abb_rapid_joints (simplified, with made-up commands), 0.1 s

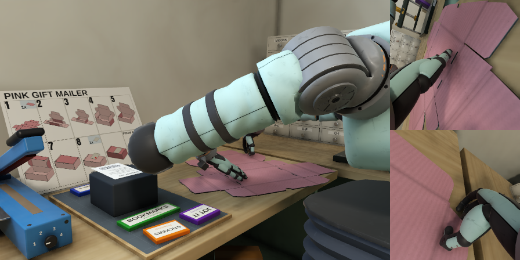R joints 70 34 -50 55 61 -83 85, 690 -224 800, -9 5 -100, 90 -43 -10, 22, tips 14 15 91, 14 63 91, 5 37 62. L joints 57 45 -55 94 103 -61 -44, 507 71 789, 26 -8 -96, 19 98 -3, 25, tips 47 -87 63, 23 -121 81, 4 -128 86. Torso joints 204. Base. Camera -206 660 1118, 81 -56 -17, -57 -82 1
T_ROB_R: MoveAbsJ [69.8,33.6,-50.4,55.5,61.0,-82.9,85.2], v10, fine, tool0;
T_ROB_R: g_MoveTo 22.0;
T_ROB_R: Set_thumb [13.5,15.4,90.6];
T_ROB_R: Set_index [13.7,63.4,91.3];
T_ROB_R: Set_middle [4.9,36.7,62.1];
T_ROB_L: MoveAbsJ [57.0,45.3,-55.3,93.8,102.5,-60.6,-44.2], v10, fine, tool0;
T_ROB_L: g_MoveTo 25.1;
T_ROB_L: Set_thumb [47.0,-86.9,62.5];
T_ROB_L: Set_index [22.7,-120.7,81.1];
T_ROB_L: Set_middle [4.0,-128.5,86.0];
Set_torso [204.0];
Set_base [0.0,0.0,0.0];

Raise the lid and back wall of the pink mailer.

T_ROB_R: MoveAbsJ [69.6,33.7,-50.4,56.2,61.1,-83.5,85.8], v30, fine, tool0;
T_ROB_R: g_MoveTo 22.3;
T_ROB_R: Set_thumb [14.1,15.0,90.6];
T_ROB_R: Set_index [13.7,63.6,91.7];
T_ROB_R: Set_middle [4.9,36.0,62.2];
T_ROB_L: MoveAbsJ [57.5,45.1,-56.2,93.7,101.0,-61.1,-43.0], v40, fine, tool0;
T_ROB_L: g_MoveTo 10.4;
T_ROB_L: Set_index [23.7,-114.3,87.6];
T_ROB_L: Set_middle [6.5,-124.8,89.9];
Set_base [0.0,-0.1,0.0];
